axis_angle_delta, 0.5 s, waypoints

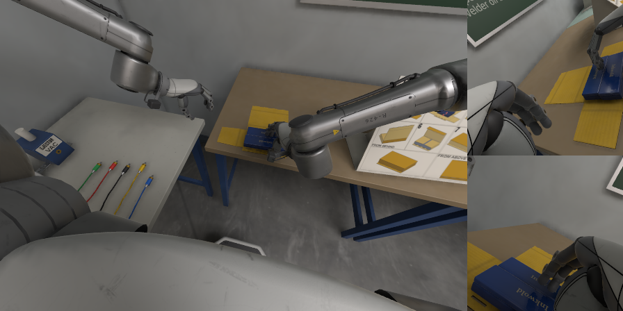R 529 -22 38, 28 29 -92, 93 16 34, 49, tips 13 18 134, 25 83 135, 7 83 135, -11 84 131. L 545 242 112, 15 -15 -98, -70 68 -21, 54, tips 13 -15 134, 25 -86 135, 6 -86 136, -11 -86 131. Base. Camera 125 18 510, 55 13 -83, 23 -97 0

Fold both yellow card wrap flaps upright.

right position: 0.7 -6.0 3.6; rotation: -0.44 0.31 0.84 12.2; gripper: 4.8; thumb: 0.0 0.0 0.0; index: 0.0 0.1 0.0; middle: 0.0 0.1 0.0; ring: 0.0 0.0 0.0
left position: 0.0 0.0 0.0; gripper: 5.4; thumb: 0.0 0.0 0.0; index: 0.0 0.0 0.0; ring: 0.0 0.0 0.0
base: 0.0 0.0 0.0
